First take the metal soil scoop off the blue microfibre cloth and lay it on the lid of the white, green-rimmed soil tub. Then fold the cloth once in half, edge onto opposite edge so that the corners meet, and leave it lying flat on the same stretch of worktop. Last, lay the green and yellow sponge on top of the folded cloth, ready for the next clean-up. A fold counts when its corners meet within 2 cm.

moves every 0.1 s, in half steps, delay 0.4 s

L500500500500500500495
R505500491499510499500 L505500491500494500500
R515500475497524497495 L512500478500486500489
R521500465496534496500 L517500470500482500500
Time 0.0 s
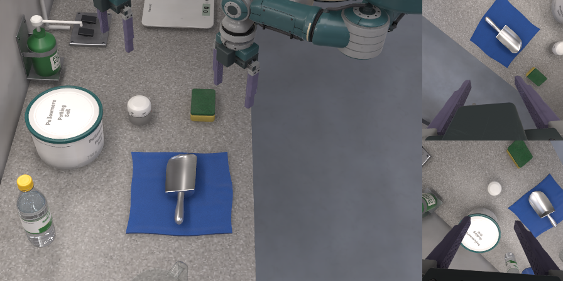C550 R454748531500600500569500427080e474699582 L519741481500600500431500573080e571680461

R523500464496536496493 L520500467500480500486
R523500464494538497500 L519500468500480500500
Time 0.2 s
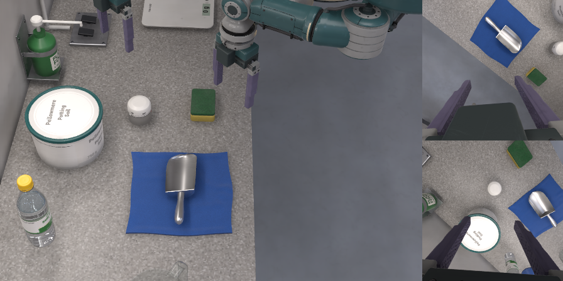C550 R454748531500600500568500427080e474699582 L519741481500600500431500572080e571680461

R523502461494538497497 L517500467500480500494
R521500462496536496500 L517500467500480500500
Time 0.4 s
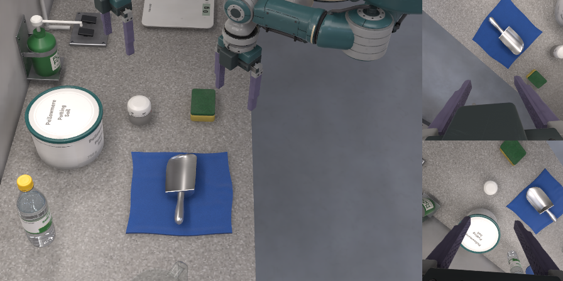C550 R456748528501600499560498420075e474699580 L521741479500600500427500568074e572680460

R521500462496536496500 L520500467500478500495
R523500464496538496500 L520500467499478499500
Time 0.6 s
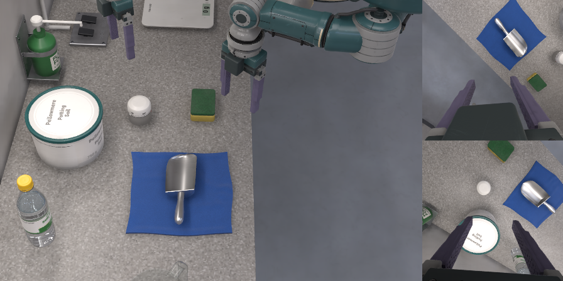C550 R458748524502600497549496413072e474700578 L523741475500600500422500563064e575680458

R523502464496538496495 L519500468499480499495
R520500464494536497500 L517500467500480500500
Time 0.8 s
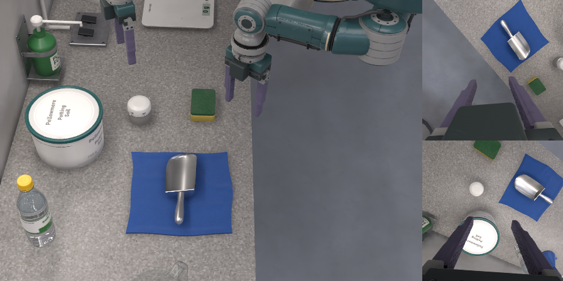C550 R461749520502600495536494407069e475701576 L524741472500600500418500557058e578681457

R521500462494536497500 L517500467500480500495
R521500462493536496500 L519500468500480500500
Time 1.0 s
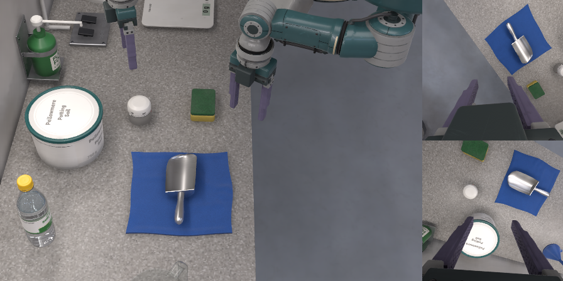C550 R463749516503600493523492403069e475701573 L527741468500600500413500550053e580681456

R521500465494536495495 L519500468500480500494
R521500465496536496500 L517500467500480500500
